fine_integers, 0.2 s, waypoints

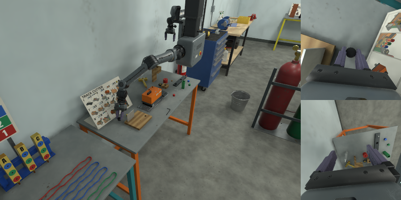R 340 -219 393, 0 0 -100, -100 0 0, 94. L 221 859 39, -7 40 -91, 98 18 0, 30. Base. Camera -689 1750 1079, 46 -68 -57, -84 -55 -1
34047,-21860,39295,-22184,22221,-30,9400,22135,85926,3871,-17910,-21436,-3836,3049,0,0,0

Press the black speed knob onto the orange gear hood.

34050,-21864,39296,-22184,22222,-31,9400,22151,85911,3914,-17911,-21443,-3831,14,-2,3,1
